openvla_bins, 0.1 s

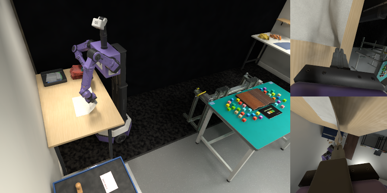R -587 -125 2023, 22 88 -43, 75 13 64, 2. L -471 53 1843, 22 42 88, 83 -56 6, 2. Base. Camera 2219, 8 -75 -65

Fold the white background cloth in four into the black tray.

126 129 128 126 127 129 0 125 129 127 128 129 127 0 128 128 128
